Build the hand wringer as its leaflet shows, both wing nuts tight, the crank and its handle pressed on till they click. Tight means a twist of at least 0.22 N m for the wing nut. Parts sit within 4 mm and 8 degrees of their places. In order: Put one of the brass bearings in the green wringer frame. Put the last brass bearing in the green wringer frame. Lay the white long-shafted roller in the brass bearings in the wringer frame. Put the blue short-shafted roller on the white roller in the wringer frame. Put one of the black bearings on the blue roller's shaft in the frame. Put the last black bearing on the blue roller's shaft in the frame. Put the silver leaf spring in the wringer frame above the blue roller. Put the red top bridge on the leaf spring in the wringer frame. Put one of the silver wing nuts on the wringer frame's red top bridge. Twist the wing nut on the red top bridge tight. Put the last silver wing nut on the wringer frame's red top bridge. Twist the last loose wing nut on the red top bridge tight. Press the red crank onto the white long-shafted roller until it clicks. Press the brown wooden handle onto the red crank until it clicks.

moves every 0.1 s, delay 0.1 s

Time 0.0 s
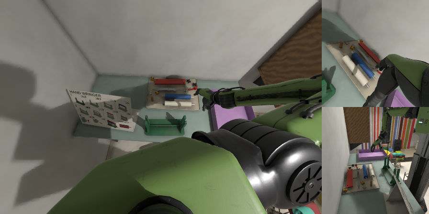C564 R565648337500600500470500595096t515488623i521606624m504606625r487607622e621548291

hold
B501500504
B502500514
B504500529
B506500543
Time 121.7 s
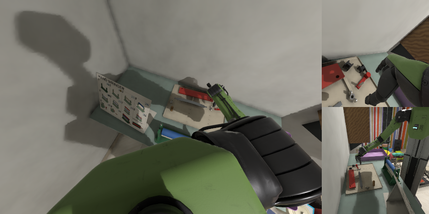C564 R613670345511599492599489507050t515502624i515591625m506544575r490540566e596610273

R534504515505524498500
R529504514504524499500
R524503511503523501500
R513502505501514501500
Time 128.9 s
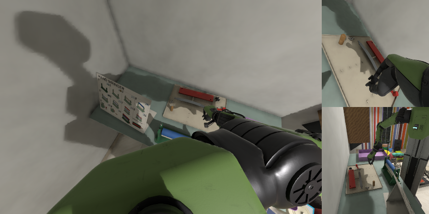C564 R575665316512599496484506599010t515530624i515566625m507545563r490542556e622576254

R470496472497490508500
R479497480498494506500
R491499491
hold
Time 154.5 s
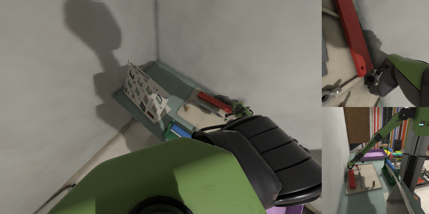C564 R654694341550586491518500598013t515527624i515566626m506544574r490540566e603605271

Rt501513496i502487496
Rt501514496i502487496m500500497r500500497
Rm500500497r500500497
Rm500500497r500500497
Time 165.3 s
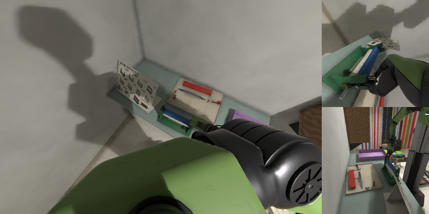C564 R561671311523586545412499547011t516528624i516564625m506545563r490543556e611590230

hold
R500504500501500500500t501513496i501488497
R500507500502500500500t501512496i501489497
R499509500503501500500t501511497i501490497
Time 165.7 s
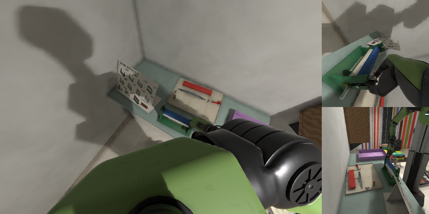C564 R561672310523585546412499547011t516529624i515565625m506545563r490543556e610591230

R499509500
R499509500502502500500t501510497
R499509500t501510498i502491498
R500507500501501499500
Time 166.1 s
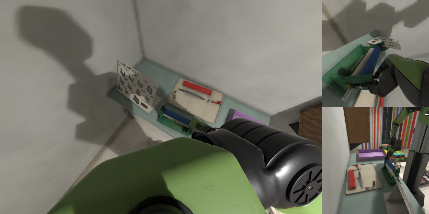C564 R561676311524584549413497549012t515528624i515564625m507545563r490543556e605595226

R500505500
hold
R501504499
hold
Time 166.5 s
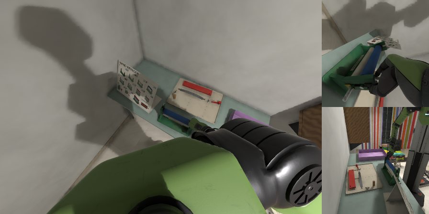C564 R561677311525583549413497549012t515527624i516564625m506545561r490543556e603597225

hold
R500500500500500500500
hold
hold
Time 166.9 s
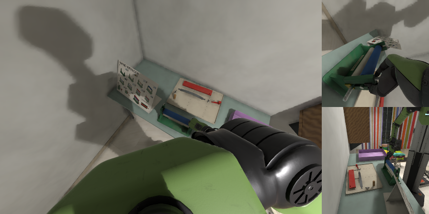C564 R561677311525584549413497549012t515528624i516564625m506545562r490543556e604596225

hold
R500500500500500500500
hold
hold
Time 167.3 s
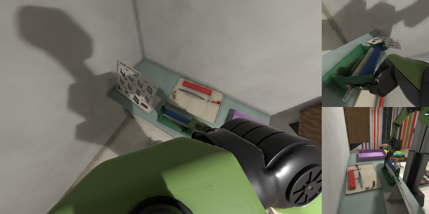C564 R561677311525584549413497549012t515528624i516564625m506545563r490543556e604596225

hold
R500500500
hold
hold
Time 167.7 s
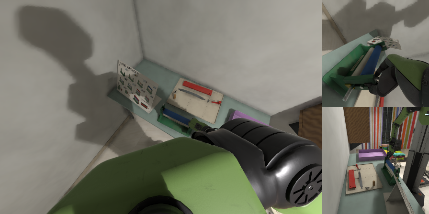C564 R561677311525584549413497549012t515528624i516564625m506545563r490543556e604596225

hold
Rt502508498i500494498
R500502500t501503499i500498499
R501504500t500499500i500501500
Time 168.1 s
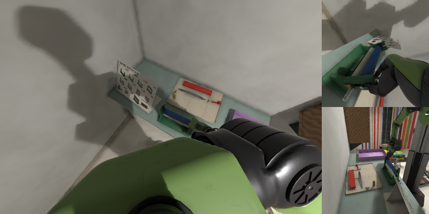C564 R561677311525584549413497549012t515528624i516564625m506545563r490543556e604596225

R501505500t500498500i500502500
Rt500497500i500503500m500500501
R501504499500500499500t500497500i500504500
Rt500493500i500508500m500500503r500498504
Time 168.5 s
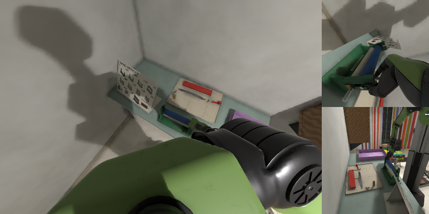C564 R561677311525584549413497549017t515524624i516567625m506546561r490543556e604597225

Ri500507500m500499507r500497506
Rt500496500m500498513r500497507
Ri499502500m500497514r500499506
R503504500m500500515
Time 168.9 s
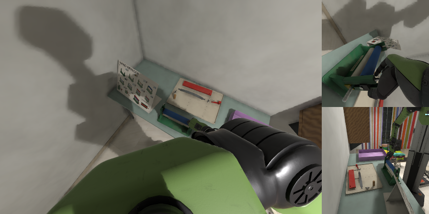C564 R560676311524583550413497549026t515518624i516574625m506543565r490540563e604597226

R504497501498500499500m500502514
R504488502496499499500m500504514r500500501
R502480503494498498500m500504510
R500473504493499497500m500501498
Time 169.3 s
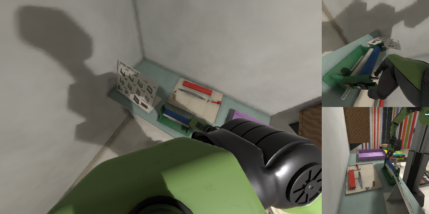C564 R561672311525585546412500548027t515518624i515575625m506544580r490540565e608593228

R501472513496500497500m500499494
R503476526500502497500m500498493
R505486538503511500500m500499498
R507496545504520505500m500500499
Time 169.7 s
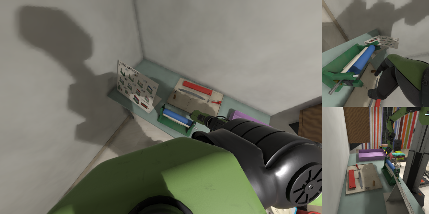C564 R562662319529586542414505550027t515518624i515575625m506544575r490540566e617584242

R507501548505524508500m500500499
R506501548505525509500
R506501549504525510500
R506502551503525511500
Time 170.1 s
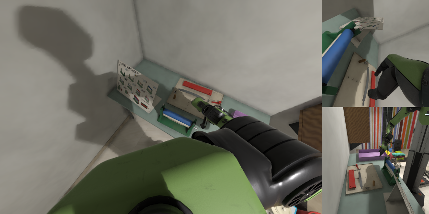C564 R566662339532588535437492577027t515518624i515575625m506544574r490540566e610597247

R507502553502525511500
R508501553502525511500
R508500552501525512500
R508500551500525512500
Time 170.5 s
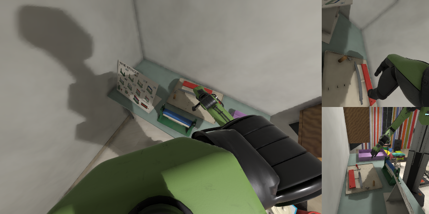C564 R569663360529592526473482595027t515518624i515575625m506544574r490540566e597612258

R509500550499524512500
R510500549498524512500
R511500548497524512500
R510500545496524512500
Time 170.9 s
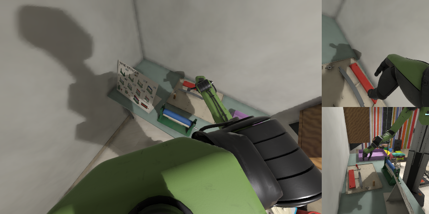C564 R572663382519597514513483598027t515518624i515575625m506544574r490540566e583618277

R509500541494523511500
R508500536494521510500
R505499522496513507500
R502499507
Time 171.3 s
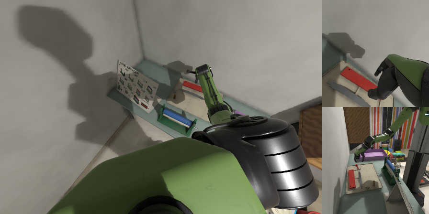C564 R575664398505600502546496589027t515518624i515575625m506544574r490540566e571613299

hold
R501499498500500500500
hold
hold
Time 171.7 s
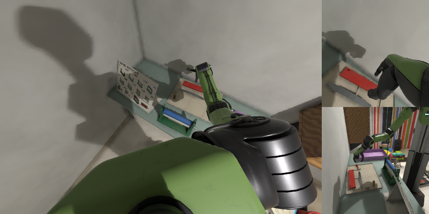C564 R575663399504600501547497588027t515518624i515575625m506544574r490540566e570612303

Rt500498500i501504501m500500503
Rt500489502i501513502m499503520
Rt500478500i504523500m498524541
Rt500475498i506521499m499547543
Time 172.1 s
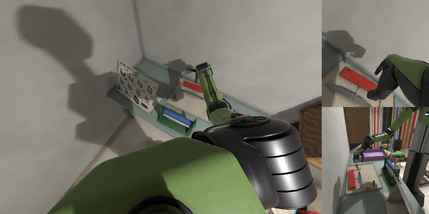C564 R575664399504600501547497588039t515511626i516585627m506544589r490540566e570612303

Rt500481497i506514498m501557527
Ri505508498m502534509
Rm501519501
hold
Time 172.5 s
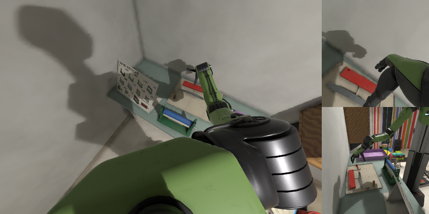C564 R575664399504600501547497588096t515488623i523602625m506601626r490540566e570612302

hold
R500503500e500503500
R500509500e500509500
R500515500e500516500
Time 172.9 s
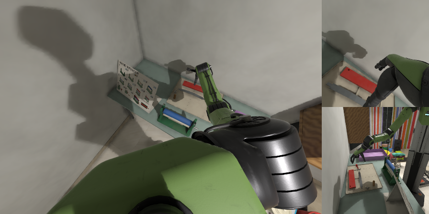C564 R575664399504600501547497588096t515488623i524603625m506607626r490540566e570612303

R500521500e500520500
R500526500e499521500
R499525500e499521500
R499521500e500521500
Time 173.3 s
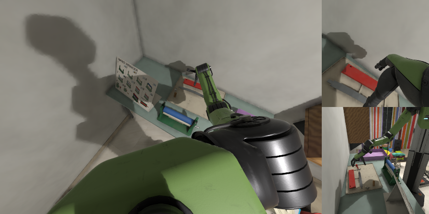C564 R575665399504600501547498588096t515488623i524603625m506607626r490540566e569611303

R499521500e500521500
R500521500e500521500
R500521500e500521500
R500521500e500521500
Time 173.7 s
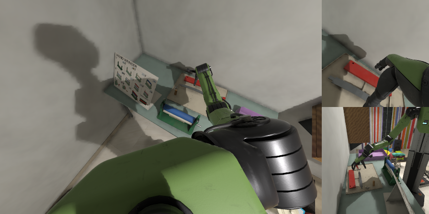C564 R575665399504600501547497588096t515488623i524603625m506607626r490540566e569611303

R500520500e500521500
R500520500e500521500
R500520500e500521500
R499518500e501521500
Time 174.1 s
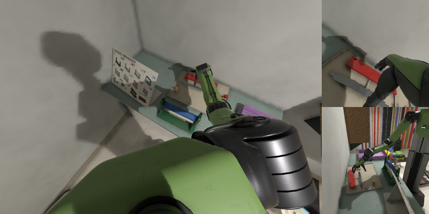C564 R575665399504600501547497588096t515488623i524603625m506607626r490540566e569611303

R499512500e501518500
R500505500
hold
hold
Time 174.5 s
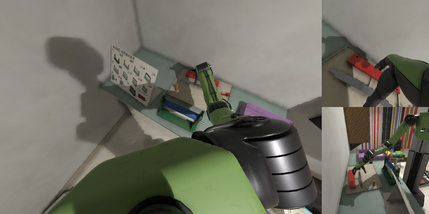C564 R575663399504600501547497588096t515488623i524603625m506607626r490540566e570612302

hold
hold
R499507500t500507501i500494500m500492499
R499514500500499501500t500512501i500489500m500488499
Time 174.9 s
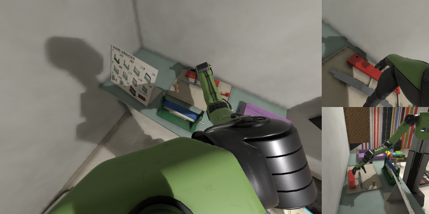C564 R575664399504600501547497588096t515488623i524603625m506606626r490540566e570612303

R499516500t500515501i500489500m500488500
R499515500500499501500t500513500i500490499m500487500
R499514500t500513500i500488500m500487500
R499513500500500501500t500513500i500488500m500488500
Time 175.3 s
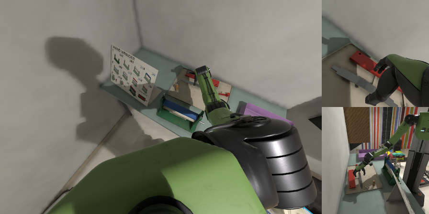C564 R575671399503600501546498589068t515505624i523588625m506589625r490540566e568612303

R499512500500500501500t500503500i500498500m500499500
R499511500t501506500i500498500m500498500r500500499
R499510501501499501500t500498500r500500501
R500510501t500503500i500497500m500497500r500501500
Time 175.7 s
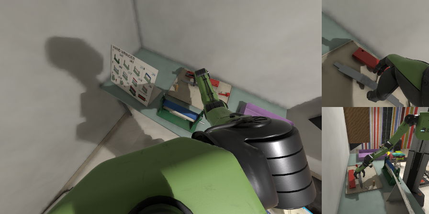C564 R574676399501600501546499589052t515514624i523581625m506582625r490540565e566612304

R500509500i500497500m500497500r500500501
R499507500500500501500t500503500i500499500m500499500
R499506500t500507500i500497500m500497500r500500498
R500505500t500501500i500499500m500499500r499500500
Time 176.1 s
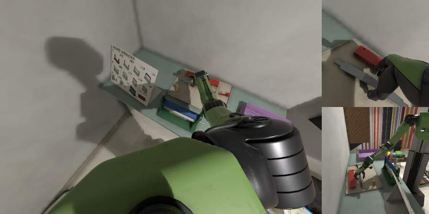C564 R574679399500600501545499589048t515516624i523578625m506580625r490540566e565612305

R500504500t500505500i500497500m500497500r500500499
R500503500t500497500i500501500m500499500r500500501
Ri500501500
hold
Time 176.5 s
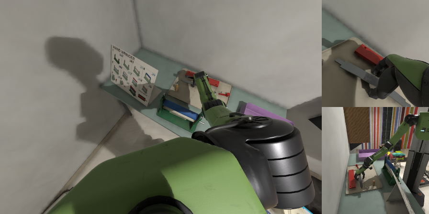C564 R574681399500600501545499589043t515519624i523577625m506577625r490540565e564612306

hold
hold
Rt500505500i500495500m500495500
hold
